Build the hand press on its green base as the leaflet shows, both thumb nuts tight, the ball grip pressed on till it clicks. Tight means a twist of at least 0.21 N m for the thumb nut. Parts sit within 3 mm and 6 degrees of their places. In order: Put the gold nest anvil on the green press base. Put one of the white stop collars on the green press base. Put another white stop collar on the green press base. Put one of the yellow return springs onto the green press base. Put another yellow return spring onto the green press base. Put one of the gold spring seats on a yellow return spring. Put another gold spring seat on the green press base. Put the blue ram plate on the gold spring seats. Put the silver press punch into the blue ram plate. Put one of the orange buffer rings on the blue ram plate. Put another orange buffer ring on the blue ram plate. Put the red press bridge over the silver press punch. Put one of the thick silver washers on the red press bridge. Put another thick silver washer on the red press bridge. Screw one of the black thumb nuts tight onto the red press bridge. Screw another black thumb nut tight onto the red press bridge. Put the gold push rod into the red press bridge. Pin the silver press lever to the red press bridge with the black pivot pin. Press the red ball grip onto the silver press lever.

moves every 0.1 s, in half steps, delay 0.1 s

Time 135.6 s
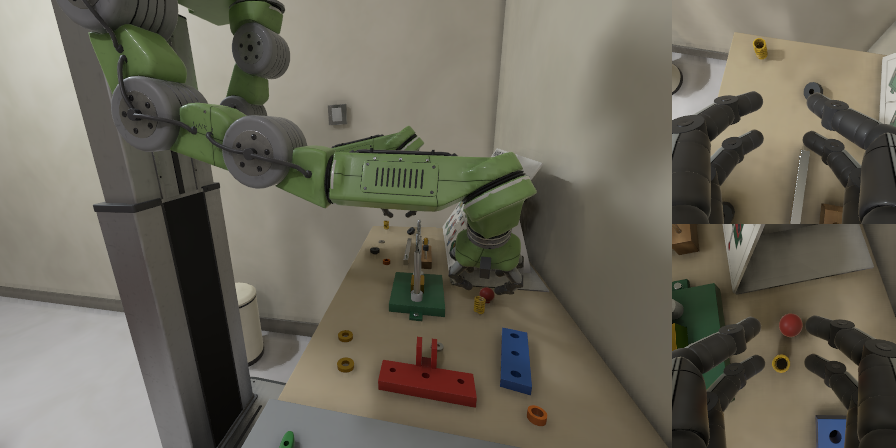C517 R566570382527579555589501455035t518474647i518525646m482526647r482475647e474505367 L549561487508579561599501486035t519526647i518475647m482474647r482525647e469515470

L496522616499482498500
L476522613499482498500
L464520601502484499500
L465528573502488499500
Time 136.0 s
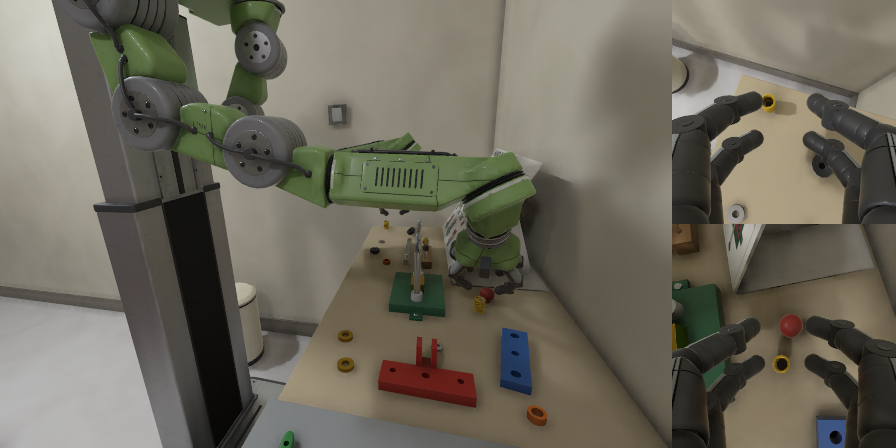C517 R566570382527579555589501455035t518474647i518525646m482526647r482475647e474505367 L547566510500579561600501499035t519526647i518475647m482474647r482525647e470518473

L476530546502490499500
L488522521
hold
hold
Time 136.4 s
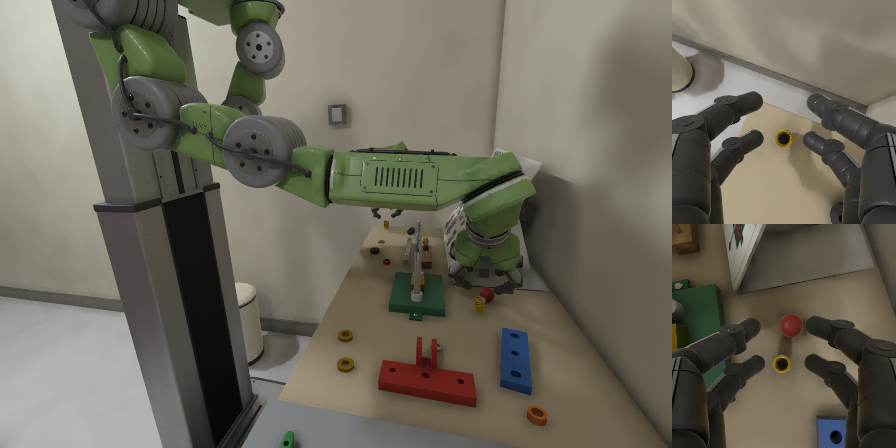C517 R566570382527579555589501455035t518474647i518525646m482526647r482475647e474505367 L543570519496579561600500505035t519526647i518475647m482474647r482525647e468520475

hold
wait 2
R496498500
hold
hold
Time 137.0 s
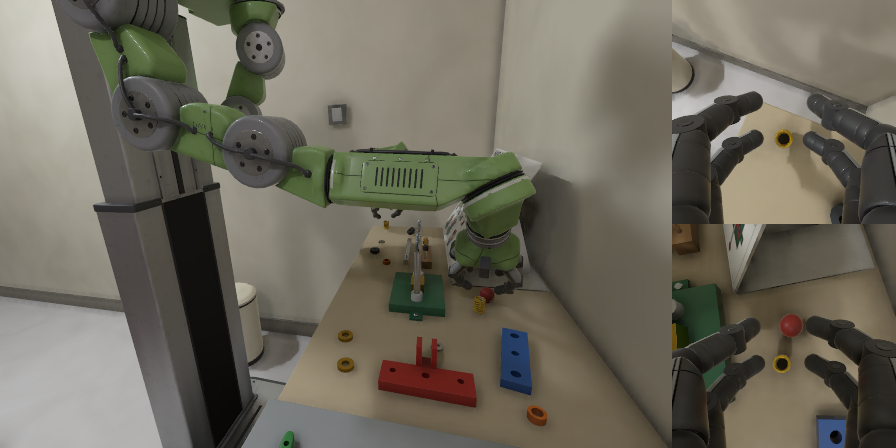C517 R565570382527579555589501455035t518474647i518525646m482526647r482475647e474505367 L543570519497579561600500505035t519526647i518475647m482474647r482525647e468520475

R497502499
R496520500
R496540500
R496538502
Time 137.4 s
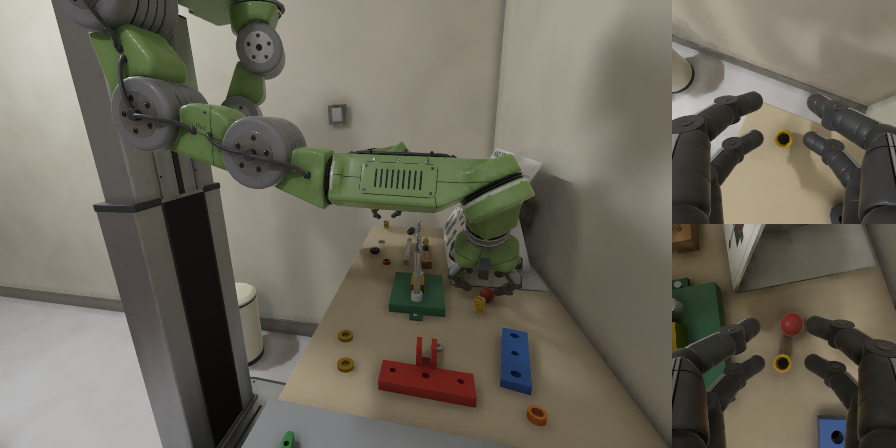C517 R565571382527579555589501455035t518474647i518525646m482526647r482475647e474506367 L543570519497579561600500505035t519526647i518475647m482474647r482525647e468520475

R498522501t500503500i500498500m500497500r500504500
R498512501t500509500i500492500m500491500r500509500
R498508501t500512500i500488500m500488500r500513500
Rt500508500i500489500m500489500r500506500
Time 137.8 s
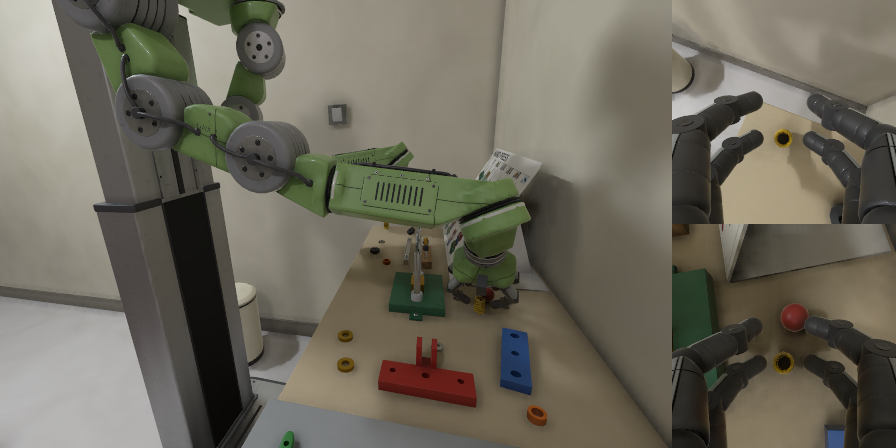C517 R565578383527579556589501455029t518478647i518523646m482523647r482478647e475507367 L543571519497579561600500505035t519526647i518475647m482474647r482525647e468520475

Rt500505500i500495500m500494500r500506499
Rt500501499i500499499m500497498
Rt500505498i500494497m500491496r500511496
Rt500509496i500488495m500484493r500518493
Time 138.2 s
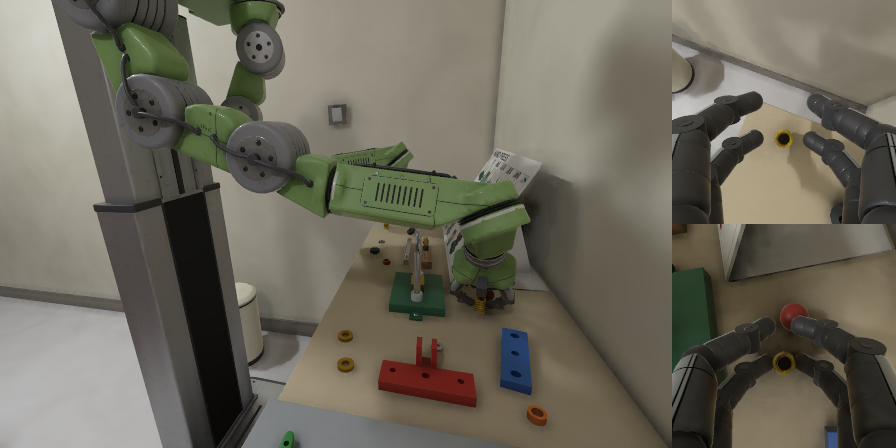C517 R565578383527579555589501455011t518487647i518514646m482516647r482483648e475507367 L543571519497579561600500505035t519526647i518475647m482474647r482525647e468520475

Rt500511495i500484493m500480491r500522490
Rt500508496m500480491
Ri500492496
R497486499t500505498m500481492r500520491
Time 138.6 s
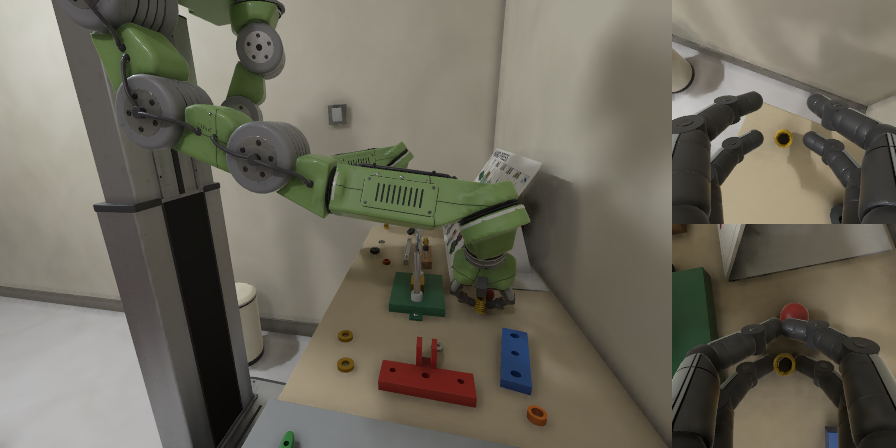C517 R565578383527579555589501455000t518493643i518505643m482515646r482486647e475507367 L543571519497579561600500505035t519526647i518475647m482474647r482525647e468520475

R497464499
R497436499
R495410498t500504498i500493497m500482493
R487394502i500494497r500519492
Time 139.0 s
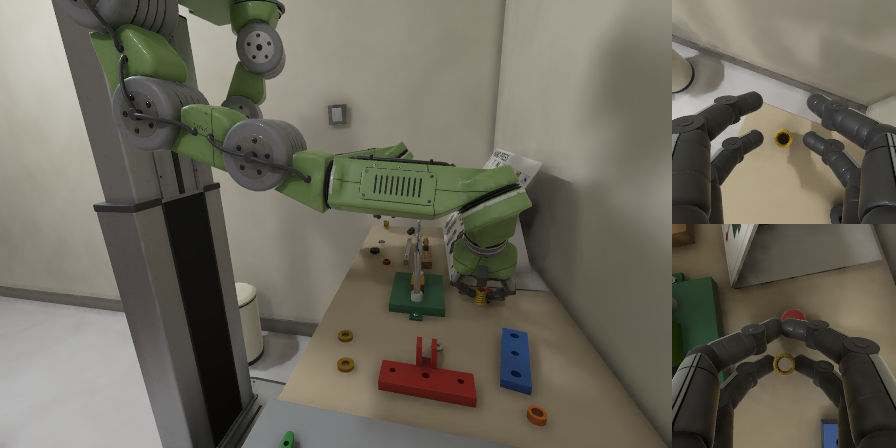C517 R565572383528579555589501455000t518493644i518505643m482515646r482486647e474506368 L543571519497579561600500505035t519526647i518475647m482474647r482525647e468520475

R471388508m500483493
R445396516501498502500r500518492
R420410523
R403424526
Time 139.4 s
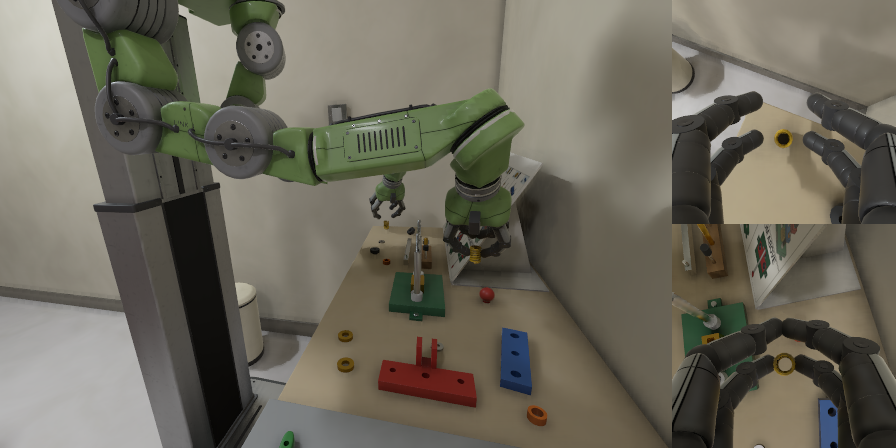C517 R560550384528579555589500455000t518493644i518505643m482515646r482486647e466502370 L543571519497579561600500505035t519526647i518475647m482474647r482525647e468520475

R401430525e419496521
R414450521e435504517
R444490513e458516510
R471516505e480518505 Le500496500
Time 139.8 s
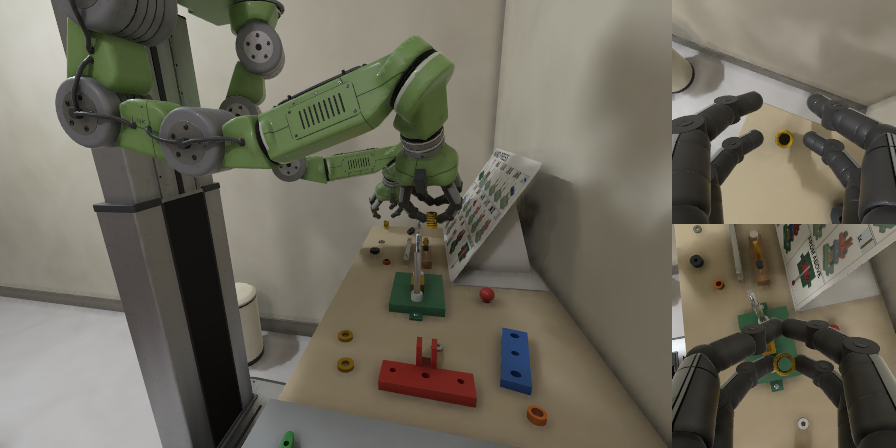C517 R541536389528579555589499454000t518493644i518505643m482515646r482486647e449501374 L543570519497579561600500505035t519526647i518475647m482474647r482525647e468520475

R489516501
hold
hold
hold
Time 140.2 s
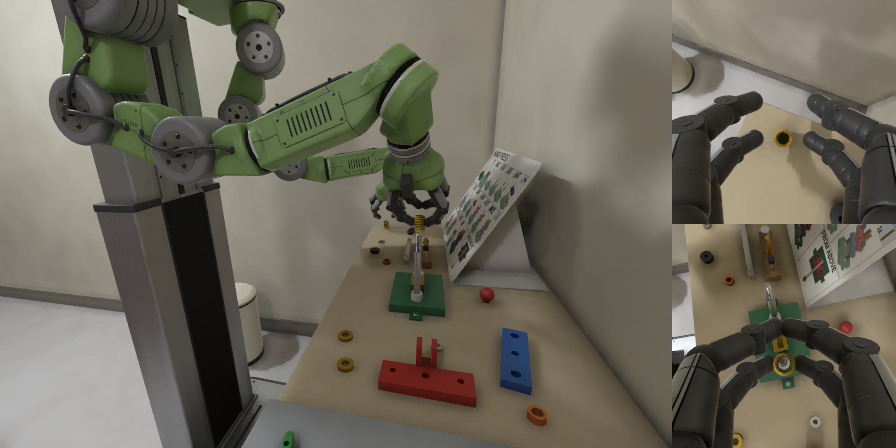C517 R538538389527579555589501455000t518493644i518505643m482515646r482486647e447504375 L544571519497579561600501505035t519526647i518475647m482474647r482525647e468519475

R496500504
R496502506
R498508505
R497514504
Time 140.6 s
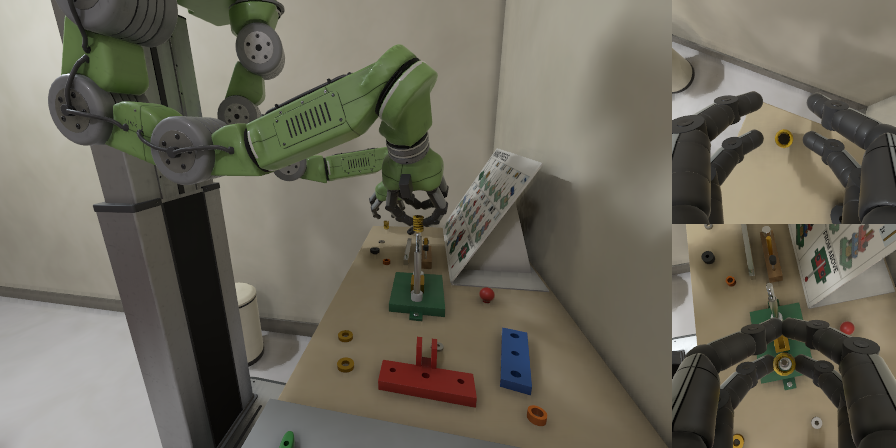C517 R537539390527579556589501455000t518493644i518505643m482515646r482486647e447504375 L543570519497579561600500505035t519526647i518475647m482474647r482525647e468519475

R496530502
R496542500
R496540500
R497528499
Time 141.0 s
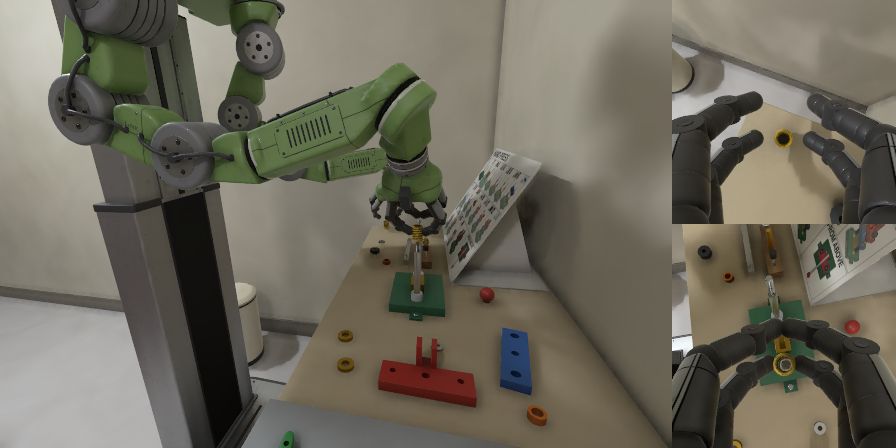C517 R537544391527579556590501456000t518493644i518505643m482515646r482486647e446506375 L543571519497579561600500505035t519526647i518475647m482474647r482525647e468519475

R500516500
R500510500
R498504501
hold
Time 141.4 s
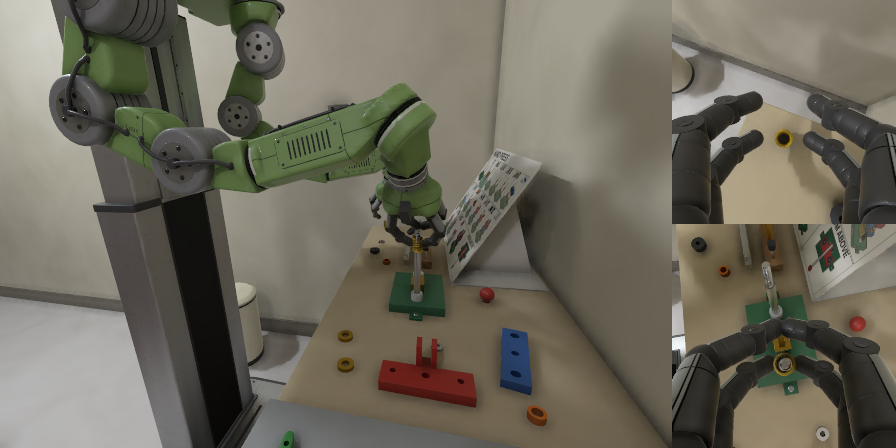C517 R537549391527579556590501455000t518493644i518505643m482515646r482486647e446508375 L543571519497579561600500505035t519526647i518475647m482474647r482525647e468519475

hold
hold
R499498498 L498518501
R501500497 L498538501
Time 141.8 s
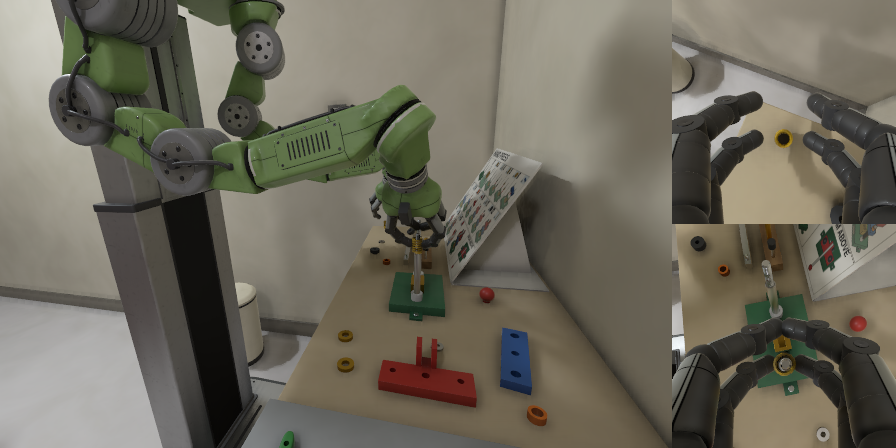C517 R537549391527579556589501455000t518493644i518505643m482515646r482486647e445508375 L543571519497579561600500505035t519526647i518475647m482474647r482525647e468519475

R501504497 L496536502
R499508498 L498522501t500497500i500503500m500503500r500497500
R499520498 L498510501t500491500i500509500m500509500r500491500
R500536500 L498506501t500488500i500513500m500513500r500488500
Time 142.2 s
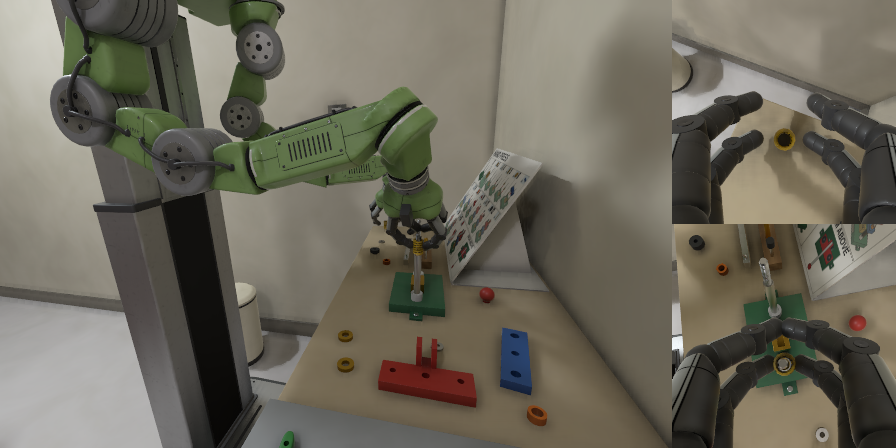C517 R537550390527579556589501455000t518493644i518505643m482515646r482485647e446508375 L543577519496579561600501505034t519525647i518475647m482475647r482525647e468521475

R500554500 Lt500498499i500504499m500504499r500497499
R498566501t500503498 Lt500493498i500510497m500510497r500490497
R498568501 Lt500496500i500503500m500501500r500499500
R498562501t500504498 Lt500494499i500507498m500508498r500492498
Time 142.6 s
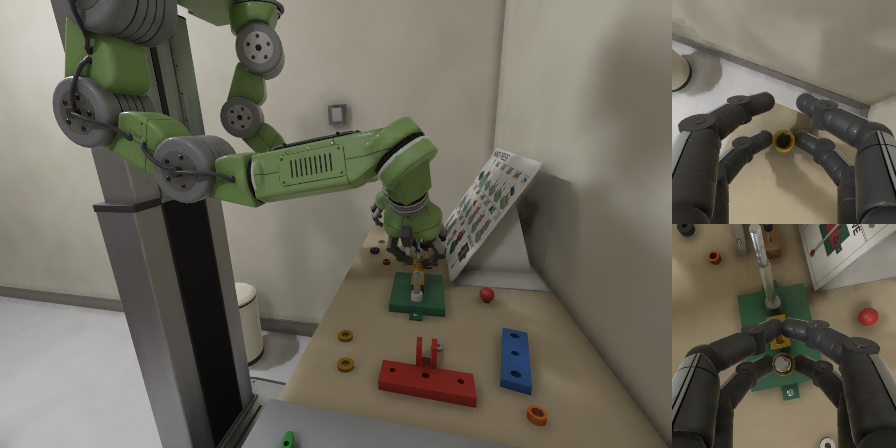C517 R538560390527579556590501455000t518493644i518505643m482514646r482485647e446511375 L543578519497579561600500505016t519517646i518485646m482483646r482517646e469521475

R496542502t500505498i500493497m500482492r500520491 Lt500493497i500511495m500515494r500485494
R496524502t500506497i500492496m500481492r500521490 Lt500490495i500517492m500521491r500480491
Li500513494
R497502499t500506498 Li500509496
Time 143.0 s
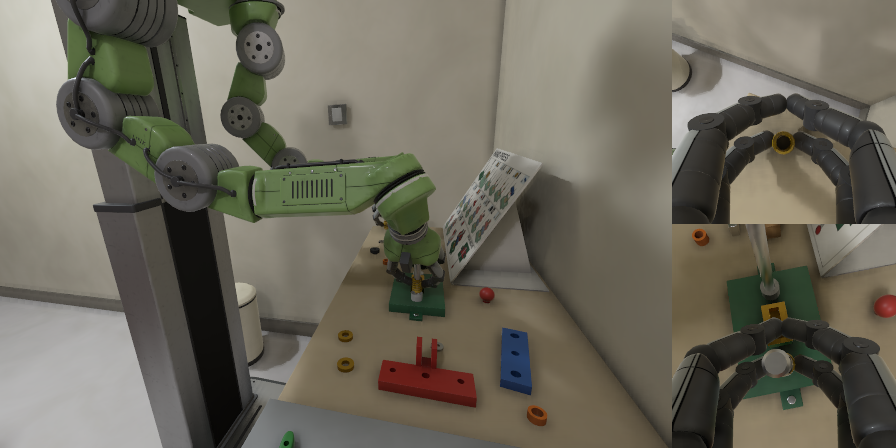C517 R537570391527579556590501455000t518493643i518505642m482514646r482485647e446514375 L543578519497579561600500505000t519508644i518496642m482486646r482514646e468521475

Rr500521491 Lt500493497i500510496m500511496r500489496
Li500509496m500510496r500490496
Rt500505497m500481492 Lt500504502i500494503m500495503r500505503
Rt500504498i500493497m500482493r500519492 Lt500502501i500497502m500498501r500502501
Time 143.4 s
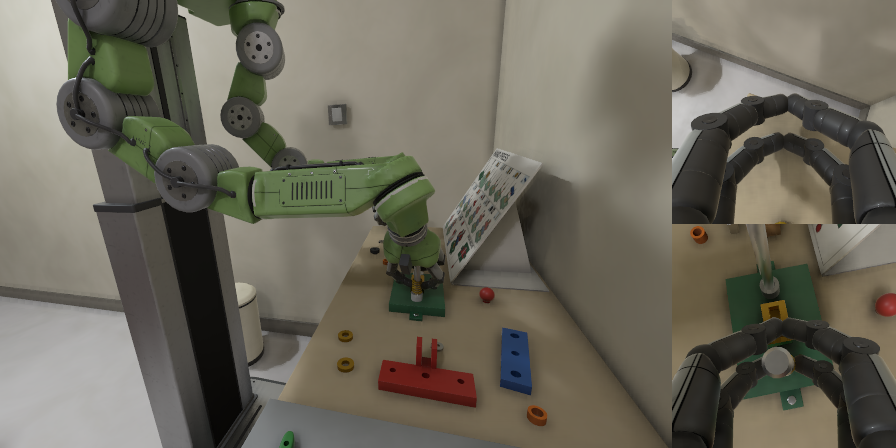C517 R537570391527579556589501455000t518493644i518505642m482514646r482486647e445514375 L543578519497579561600500505000t519508644i518496643m482494643r482506643e468521475

Rt500500499i500499499m500488495r500513494 L497498499t500505502i500493503m500495502r500506502
Rt500491502i500510503m500500499r500501499 Lt500510502i500487502m500488502r500512502
Rt500485503i500517504m500508501r500493500 Lt500514501i500482502m500483502r500516502
Rt500486503i500516504m500509501r500491500 Lt500512500r500513501
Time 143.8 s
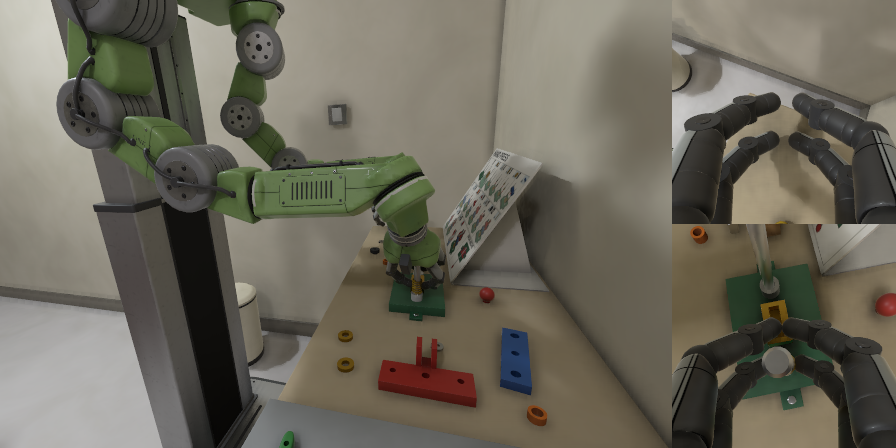C517 R537570391527579556589501455005t518488645i518509644m482516646r482484646e445514375 L543578519497579561600500505014t519516646i518486646m482486646r482515646e468521475

Rm500508501r500491500
Rm500504500r500496500 Lt500502500
Ri500502500m500501500
Rr500501500
Rm500499500 L497498499
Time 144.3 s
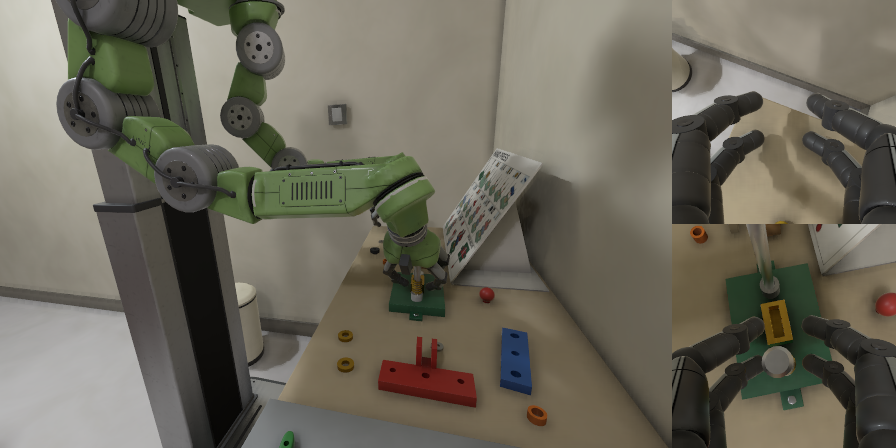C517 R537570391527579556589501455030t518477647i518523647m482524647r482476646e445514375 L543578519497579561600500505034t519525646i518475647m482475647r482525646e468521475

R498492496 L498494496
R490472480 L499476485
R480450461 L500458469
R467434443500496500500 L500452433
R456432435498488501500t500498500i500502500m500503500r500498500 L500462406
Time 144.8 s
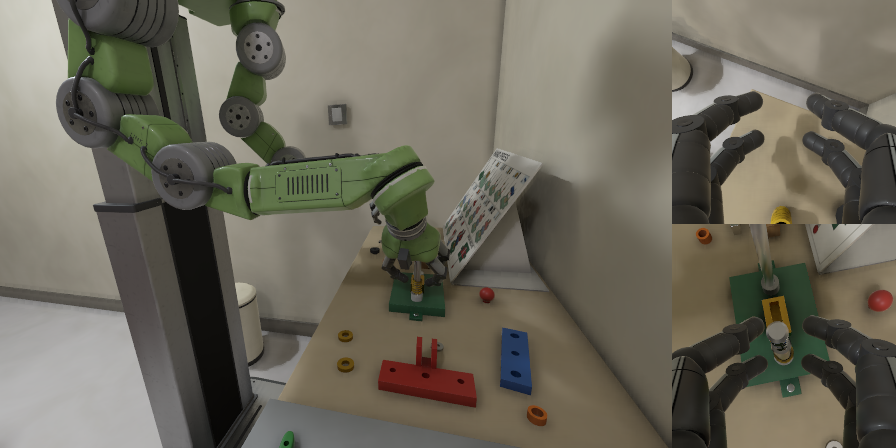C517 R536565387527579555589501455030t518477647i518523647m482523647r482477646e444513375 L544573516497579561600500505034t519525646i518475647m482475647r482525646e468520474

R436466431493466504500t500493500i500507500m500508500r500492500 L501482412
R420508430487444505500t500493500i500507500 L501502439
R410538429484432504500m500505500 L501508470
R409544430482428505500r500498500
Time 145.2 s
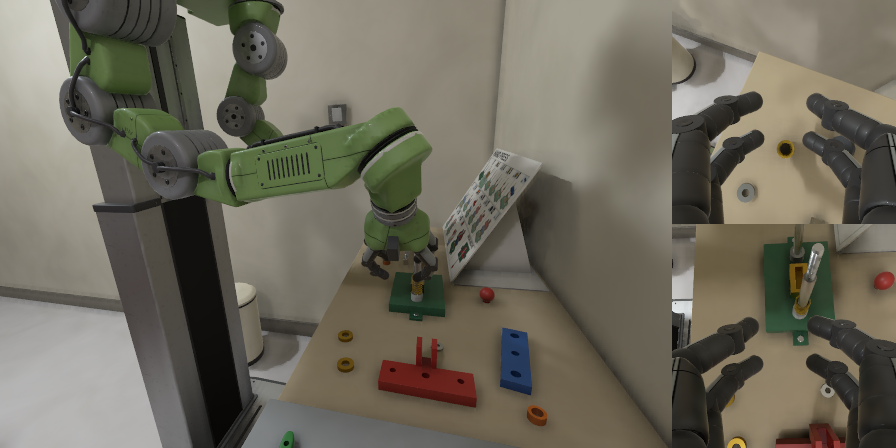C517 R523558373515582556597500475041t518471647i518528647m482529647r482471646e444508372 L544569500497579562600500505034t519525646i518475647m482475647r482525646e469518472

R405546431481428503500
R406544433482432500500 L498498501
R422546447487446500500e488508499 L497498499
R447544466491462500500e492508502
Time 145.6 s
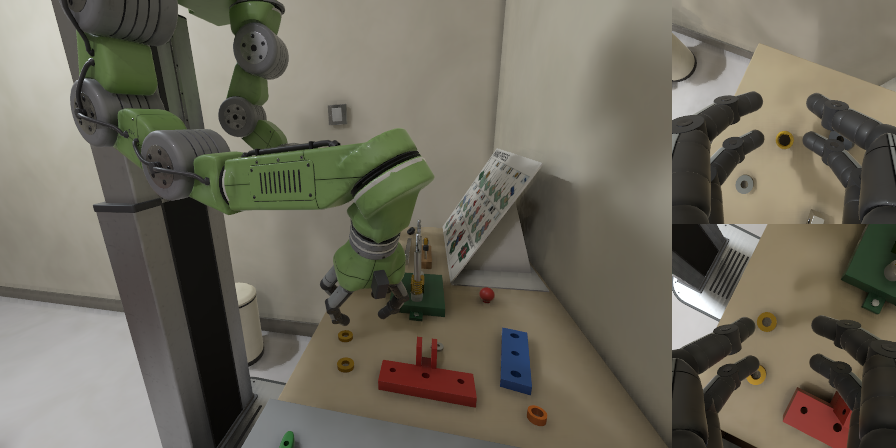C517 R504568359489588546597500523045t518470647i518530647m482530647r482469646e444509370 L544570499497579561600500505034t519525646i518475647m482475647r482525646e469518472

R472530485496480500500
hold
hold
hold
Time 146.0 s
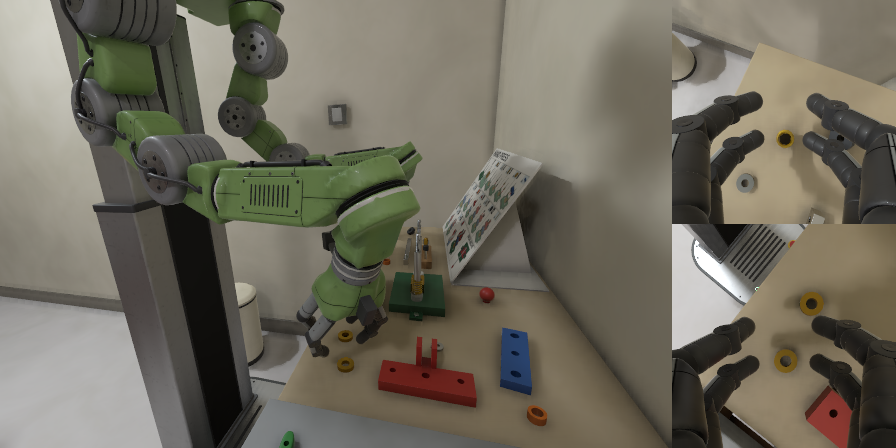C517 R497574354482589541592501540045t518470647i518530647m482530647r482469646e443510370 L544570498497579561600500505034t519525646i518475647m482475647r482525646e469518472

hold
hold
L499522503
L500544504
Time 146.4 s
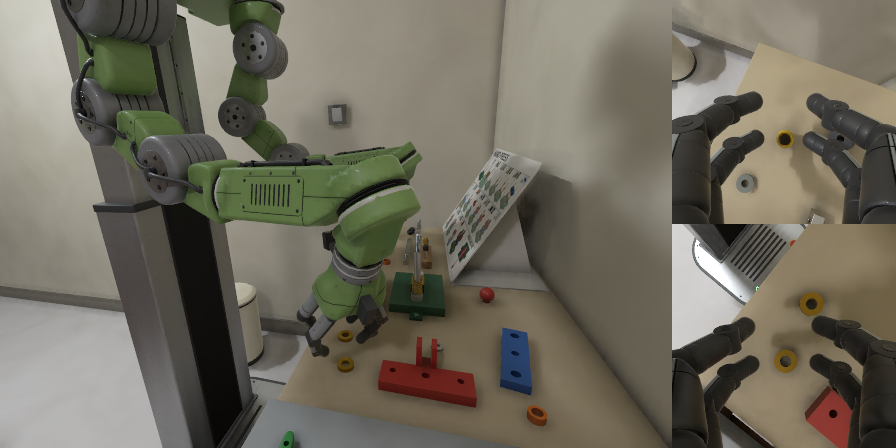C517 R497574354482590540592501540045t518470647i518530647m482530647r482470646e443510370 L544570498497579561600500505034t519525646i518475647m482475647r482525646e469518472

L499544503
L500526500
L497514499
L498504501
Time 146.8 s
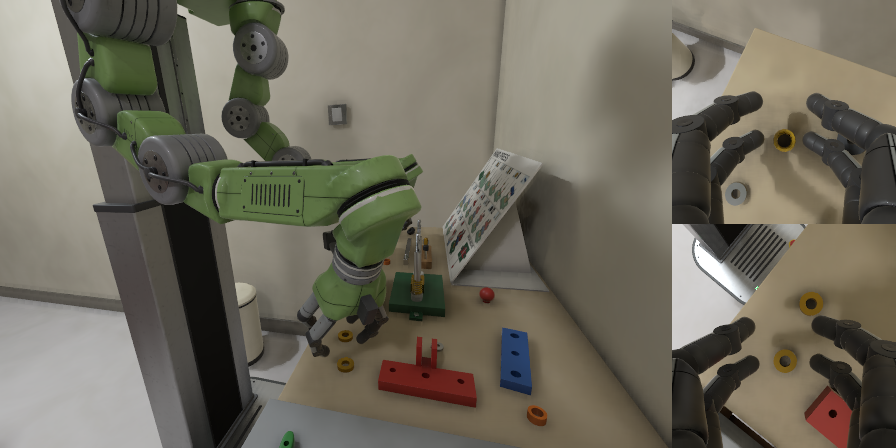C517 R497574354482590540592501540045t518470647i518530647m482530647r482469646e443510370 L544578499496579562600501505034t519525646i518475647m482475647r482525646e470520472

hold
hold
L500500500t500498501i500503500m500503500r500498501
Lt500492500i500509500m500509500r500492500
Lt500488500i500512500m500512500r500488500
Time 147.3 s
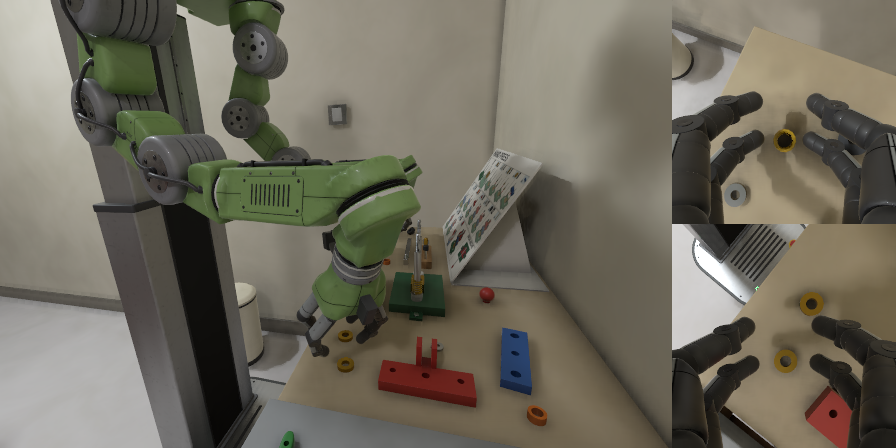C517 R497574354482590540592501540045t518470647i518530647m482530647r482469646e443510370 L544578499497579561600500505034t519525647i518475647m482475647r482525646e470521472

Lt500498499i500503499m500503499r500497499
Lt500495498i500508497m500508497r500492497
Lt500496500i500504500m500501500r500499500
Lt500496500i500505499m500505499r500495499
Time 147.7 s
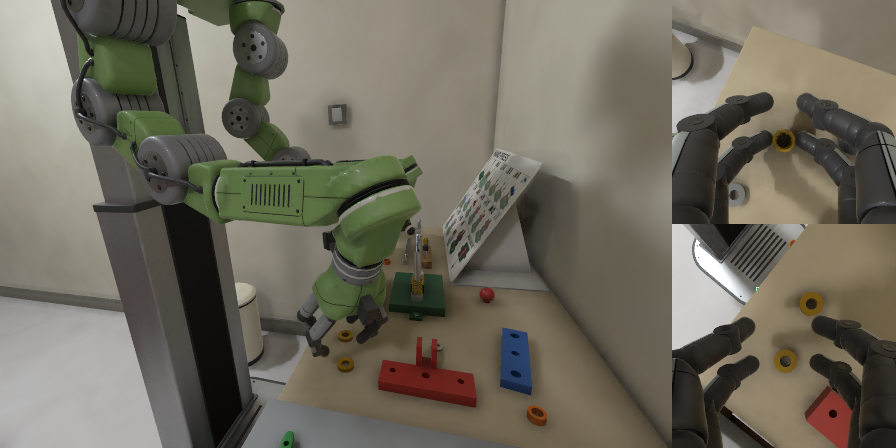C517 R497574354482590540592501540045t518470647i518530647m482530647r482469646e443510370 L544578499497579561600500505017t519517646i518484646m482483646r482517646e470521472

Lt500495499i500508498m500511497r500490497
Lt500493497i500512495m500516494r500485495
Lt500494497r500486495
Li500505497
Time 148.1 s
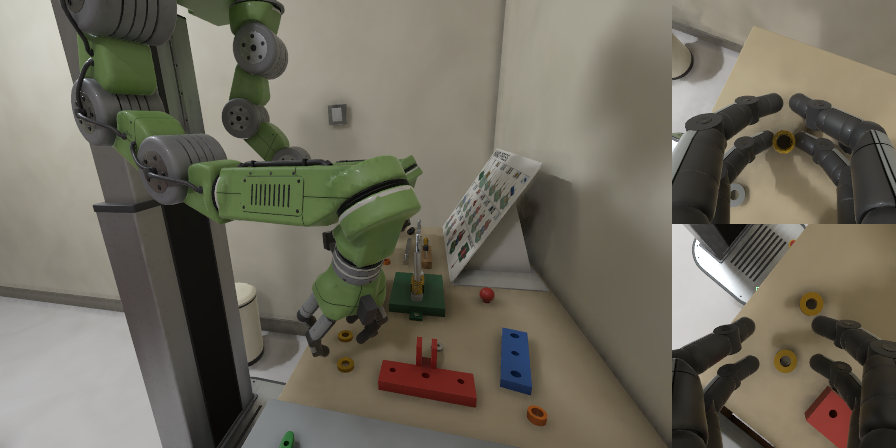C517 R497574354482590540592501540045t518470647i518530647m482530647r482469646e443510370 L544578499497579561600500505000t519509644i518495643m482486646r482516646e470521472

hold
hold
Li500503499
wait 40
L497474499
L497452490500504500500
L503442461500514500500
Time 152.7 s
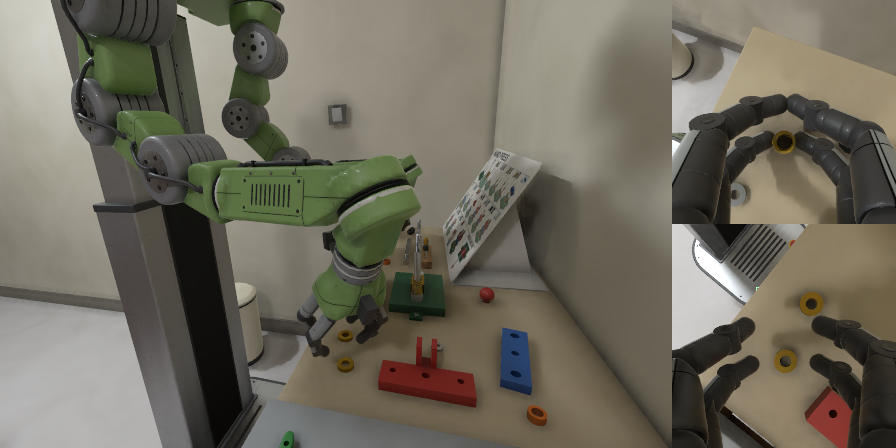C517 R497574354482590540592501540045t518470647i518530647m482530647r482469646e443510370 L544577499497579561600500505000t519508644i518495643m482486646r482516646e470520472

L504448428500524500500
L500450406500532500500
L494452395500536500500
L494454394500536500500
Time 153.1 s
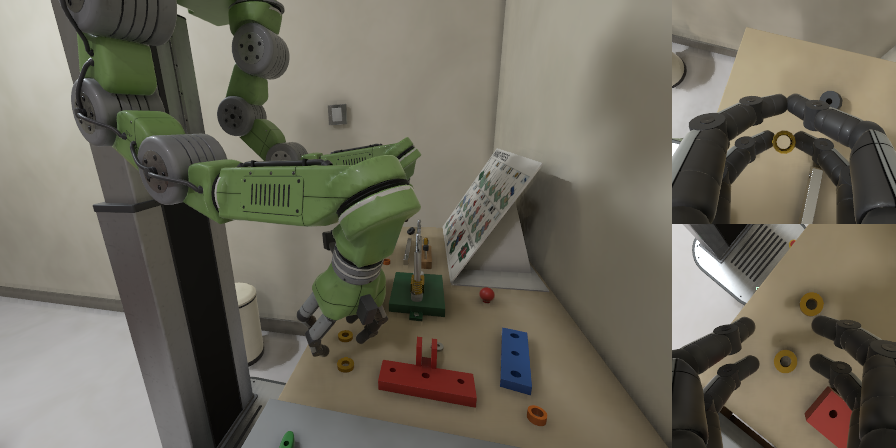C517 R497574354482590540592501540045t518470647i518530647m482530647r482469646e443510370 L545565486507579561599500489000t519508644i518495643m482486646r482516646e467517471

L495456393498536501500
L499456395498536501500
L501454399498538501500
L500452397501538502500
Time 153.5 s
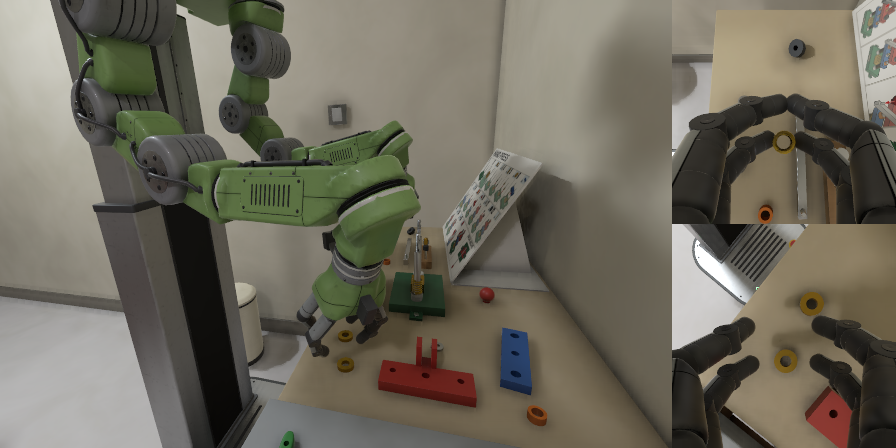C517 R497574354482590540592501540045t518470647i518530647m482530647r482469646e443510370 L545556464522579557593500464000t519508644i518495643m482486646r482516646e466514469

L497452396500536500500
L495450393498536501500
L496450394498536501500
L496452394498536501500
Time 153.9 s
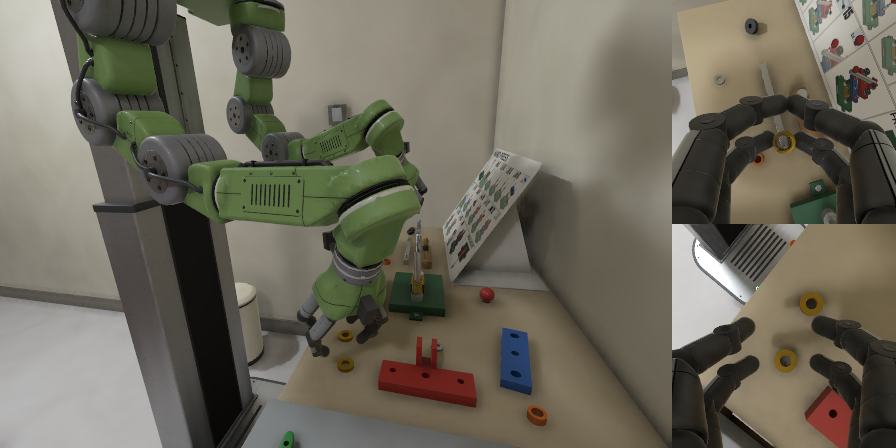C517 R497574354482590540592501540045t518470647i518530647m482530647r482469646e443510370 L545546442537579550581500441000t519508644i518495643m482486646r482516646e468510464

L498452394498538501500
L498454398498536501500
L497462410500532500500
L496492444499522498500
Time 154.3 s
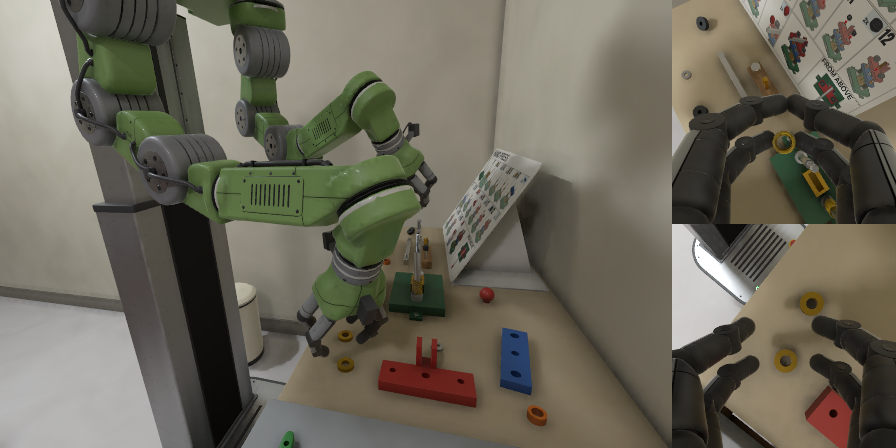C517 R497574354482590540592501540045t518470647i518530647m482530647r482469646e443510370 L545537419547579539563501422000t519508644i518495643m482486646r482516646e471506456

L498518474497512499500
L498522496
L498508501
hold
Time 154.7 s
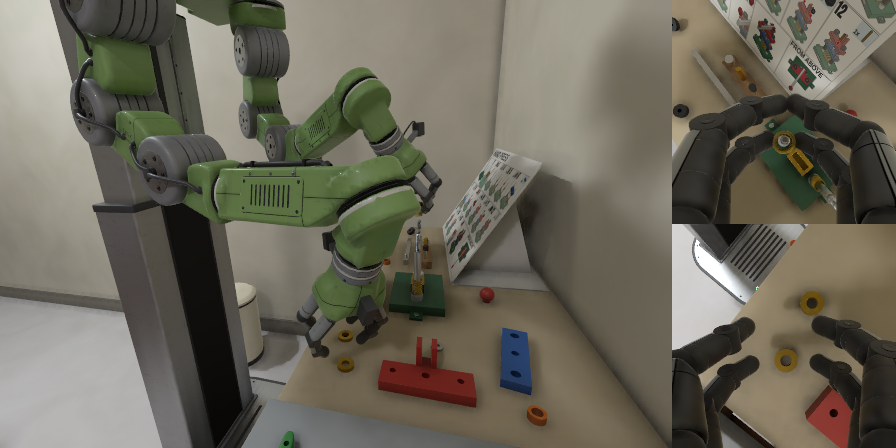C517 R497574354482590541592501540045t518470647i518530647m482530647r482469646e443510370 L545538411551579534554500416000t519508644i518495643m482486646r482516646e471507453

hold
L501502502
L503504501
L503506501
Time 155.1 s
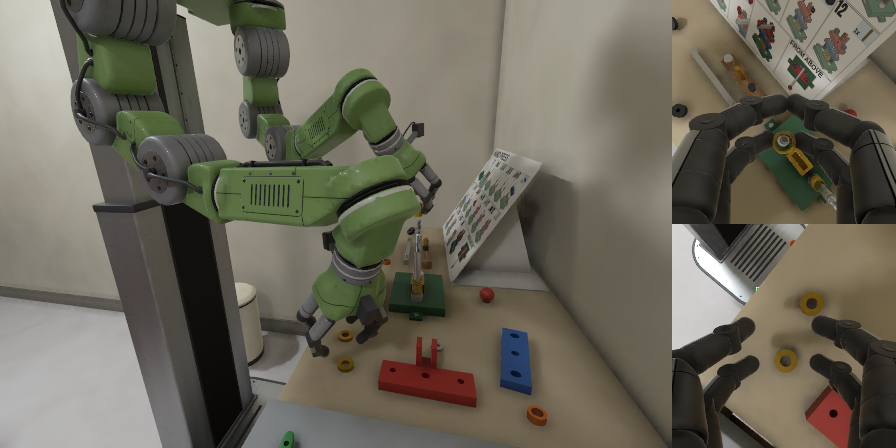C517 R497574354482590541592501540045t518470647i518530647m482530647r482469646e443510370 L545538411552579533554500416000t519508644i518495643m482486646r482516646e471507453

L501510502
L498522501
L498536501
L498540501
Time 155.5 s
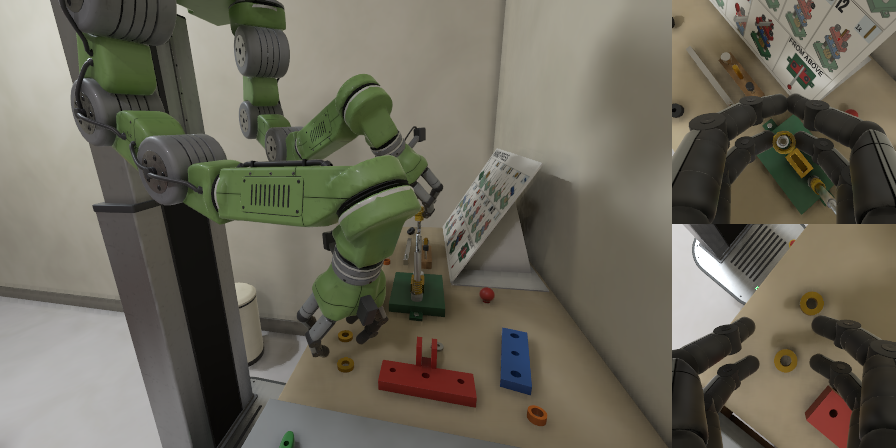C517 R497574354482590540592501540045t518470647i518530647m482530647r482469646e443510370 L545541411551579533554500416000t519508644i518495643m482486646r482516646e471508453

L499534503
L497524504
L496514502
L496506502
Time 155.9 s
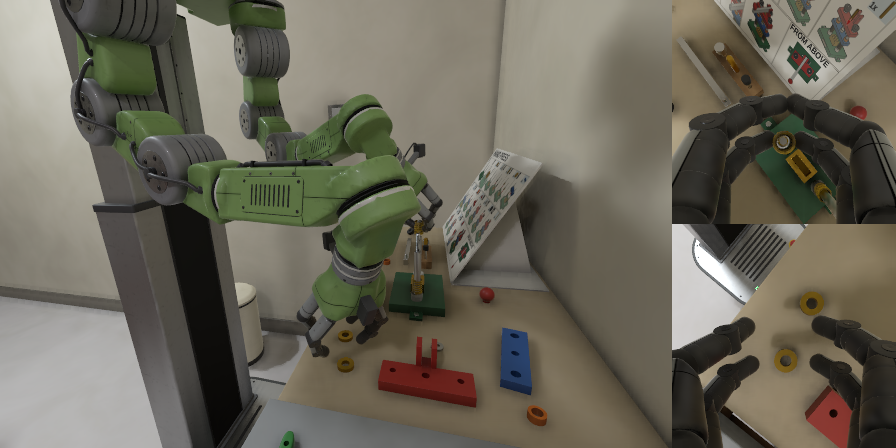C517 R497574354482590540592501540045t518470647i518530647m482530647r482469646e443510370 L545548411551579533554500416000t519508644i518495643m482486646r482516646e471511454

hold
L499500503
hold
hold
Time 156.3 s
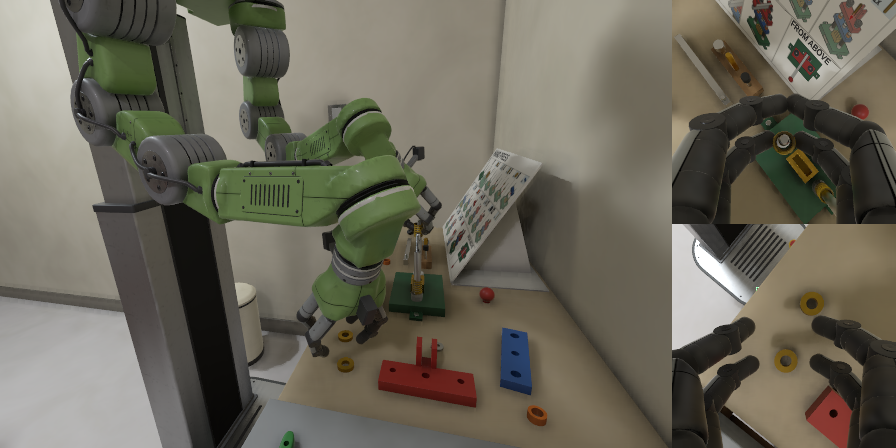C517 R497574354482590541592501540045t518470647i518530647m482530647r482469646e443510370 L545549411552579533554500416000t519508644i518495643m482486646r482516646e471512454

Rt500494502i500507502m500506502r500494502
Rt500479503i500521503m500520503r500480503
Rt500466502i500534502m500534502r500467502
Rt500464498i500536498m500536498r500465499
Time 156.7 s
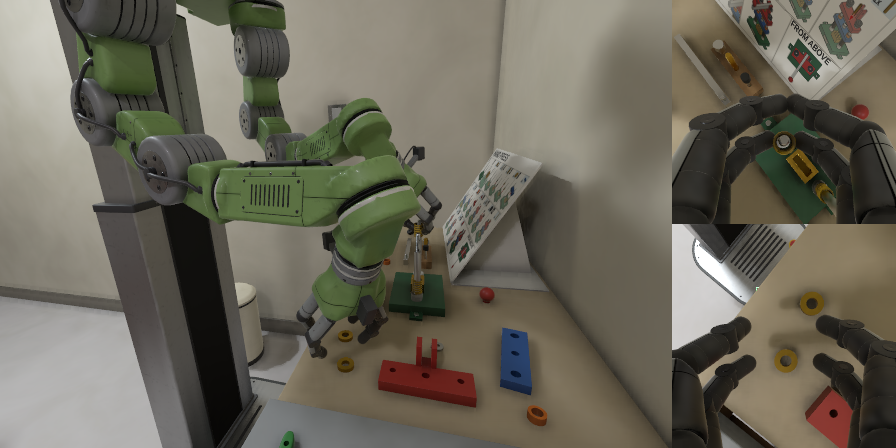C517 R497574354482590541592501540060t518462649i518538649m482537649r482463649e443510370 L545549411551579533554500416000t519508644i518495643m482486646r482516646e471512454

Rt500478496m500525496r500475496
Rt500489497r500487497
hold
hold
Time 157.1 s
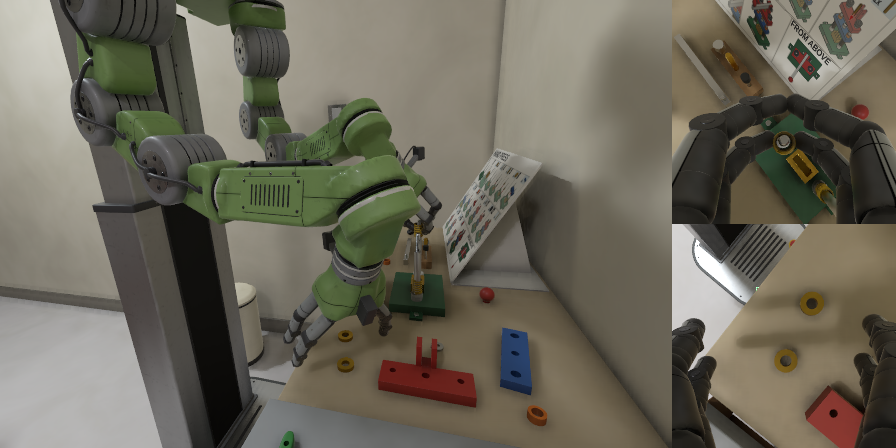C517 R497574354482590541592501540126t518427647i518572647m482572647r482428647e443510370 L545549411551579533554500416000t519508644i518495643m482486646r482516646e471512454

hold
R498500501t500507500i500497500m500496500r500504500 L501502502t500496498i500506497m500516493r500484493
R498502501t500513500i500491500m500490500r500510500 L502506504t500494497i500508495m500519491r500480491
R498504501i500489500m500488500r500511500 L502516504i500509495
